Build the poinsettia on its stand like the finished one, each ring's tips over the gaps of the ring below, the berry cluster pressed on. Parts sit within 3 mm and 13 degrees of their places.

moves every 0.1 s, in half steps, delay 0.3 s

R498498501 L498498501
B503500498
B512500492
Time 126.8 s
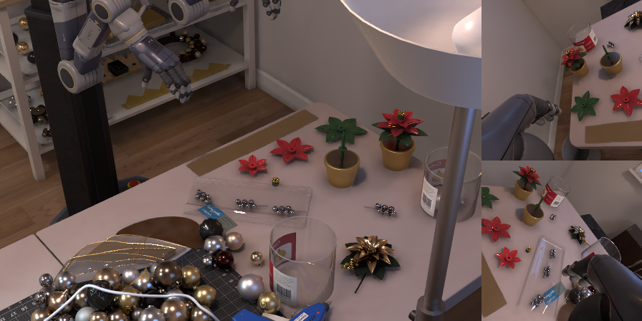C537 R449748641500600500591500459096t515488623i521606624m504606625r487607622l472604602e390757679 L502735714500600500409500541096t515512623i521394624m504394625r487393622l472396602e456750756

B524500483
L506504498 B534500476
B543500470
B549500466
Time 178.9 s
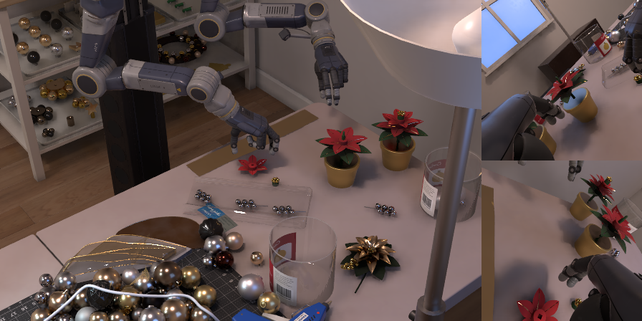C537 R500799648501600500600499500079t515500624i523594625m506594625r490540566l478539559e401755670 L551785685507593463484538591089t515505624i524402626m506402626r490460566l478461559e473757745

hold
hold
hold
R497498500
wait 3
R497508500 L497498500
R497516500
R497524500 L498500499
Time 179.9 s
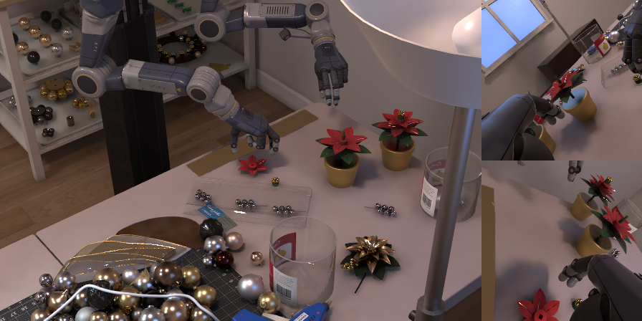C537 R500799648501600500600499500079t515500624i523594625m506594625r490540566l478539559e401755670 L551785685506593463484538591089t515505624i524402626m506402626r490460566l478461559e473757745

R497532500
R497536500
R499534502
R499526502
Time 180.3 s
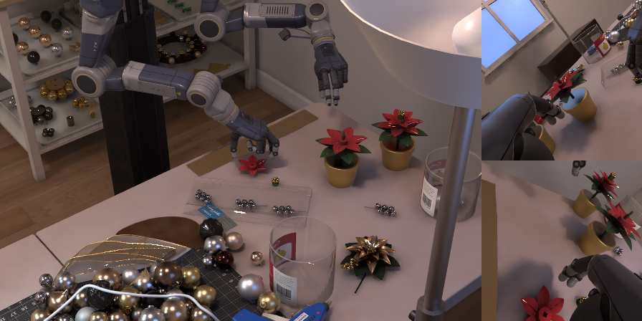C537 R500805648501600500600499500079t515500624i523594625m506594625r490540566l478539559e401755671 L551785685506593463484538591089t515505624i524402626m506402626r490460566l478461559e473757745

R499518502
hold
hold
hold
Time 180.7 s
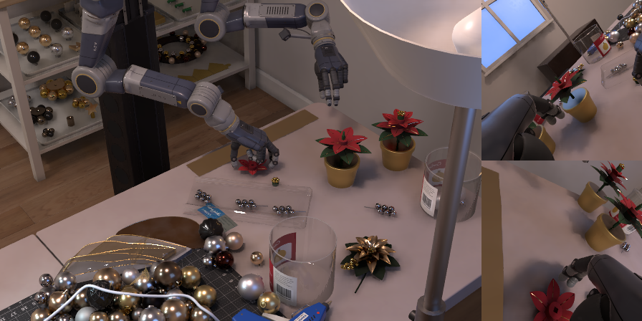C537 R500811648501600500600499500079t515500624i523594625m506594625r490540566l478539559e401755671 L551785685506593463484538591089t515505624i524402626m506402626r490460566l478461559e473757745

R497500500t500506500i500495500m500495500
hold
Rt500506500i500495500m500495500
Rt500506500i500495500m500495500
Rt500506500i500495500m500495500
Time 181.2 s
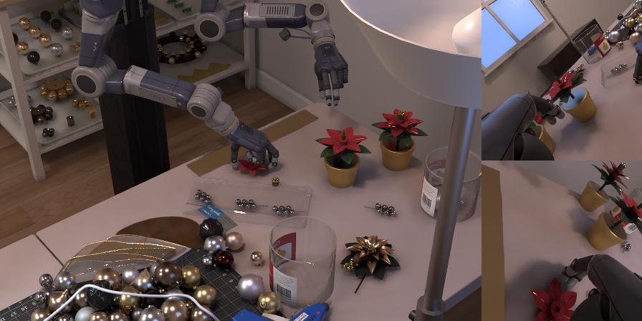C537 R500811648501600500600499500071t515504624i523590625m506590625r490540566l478539559e400755671 L551785685506593463484538591089t515505624i524402626m506402626r490460566l478461559e473757745

Rt500505500i500495500m500495500
Rt499505500i500495500m500495500
Rt499500500i500495500m500495500
Rt500502500i500499500m500499500
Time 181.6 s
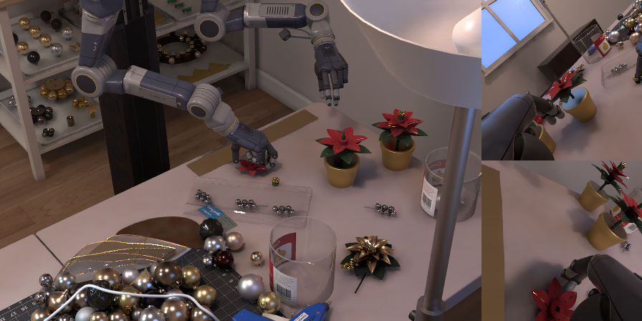C537 R500811648501600500600499500059t516510624i523585625m506585625r490540566l478539559e400755671 L551785685506593463484538591089t515505624i524402626m506402626r490460566l478461559e473757745

Rt501509500i500498500m500498500r500500498l501500499
Rt501516499i500496500m500496499r500500497l501500497
Rt501516499i500494500m500494499r500500497
Rt500513498i500491499m500492498r500500497l501500497
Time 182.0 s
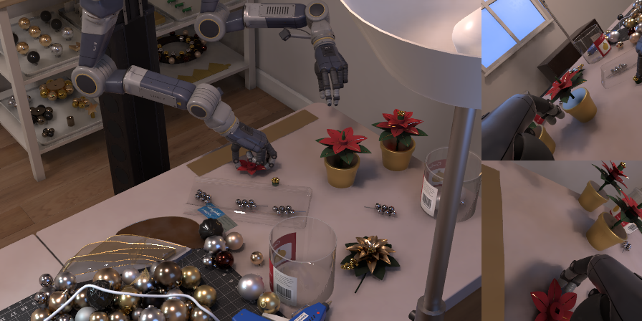C537 R500811648501600500600499500057t515510624i523583625m506583625r490540566l479539559e400755671 L551785685506593463484538591089t515505624i524402626m506402626r490460566l478461559e473757745

Rt500506499i500494499m500495499l500500499
Rt500497500i500499500m500499500r500500501l500500501
Rt499488502i500506501m500505502
Rt499486502m500506502r500500502l500500502
